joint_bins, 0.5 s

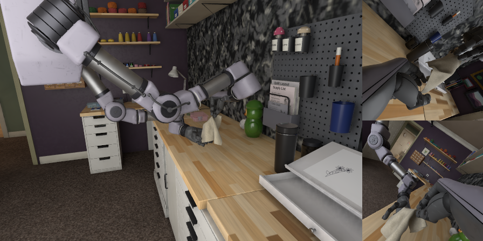R joints 43 -2 70 65 -105 -73, 581 -54 272, -3 43 -90, -12 89 43, 0, tips 15 37 125, 21 50 125, 5 49 125, -12 42 59, -27 39 53. L joints 21 -6 64 78 -65 6, 542 -35 154, -26 -97 -3, -95 25 19, 28, tips 15 -26 124, 22 -69 125, 5 -70 125, -11 -40 65, -27 -38 59. Torso joints 592. Base. Camera 76 -855 495, 38 89 -26, 91 -40 -4

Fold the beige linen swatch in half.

130 128 135 130 124 136 0 128 128 128 128 128 128 128 128 128 128 128 128 128 128 128 131 133 90 208 133 104 81 128 129 128 128 128 128 128 128 128 128 128 128 128 128 128 128 128 128 128
